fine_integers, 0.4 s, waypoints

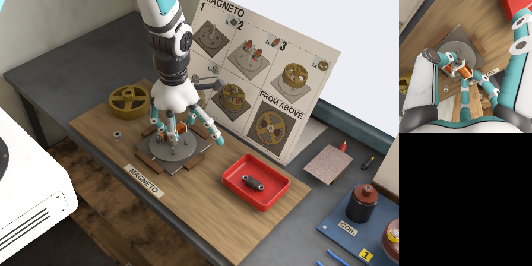R 511 87 103, 0 -1 -100, -100 3 0, 39, tips 0 -41 147, 106 -34 134, 14 17 147, -13 16 147, -111 -37 130. Camera 40 -462 817, 49 50 -71, 70 -71 -1
51105,8723,10300,21880,-22445,66,3949,0,-4078,14697,10612,-3443,13362,1351,1661,14656,-1335,1627,14702,-11133,-3650,12960

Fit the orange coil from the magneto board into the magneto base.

51198,9082,7977,22245,-22182,11,2460,0,-3680,14570,10632,-3510,13400,755,1186,14404,-688,1256,14418,-11158,-3643,12906
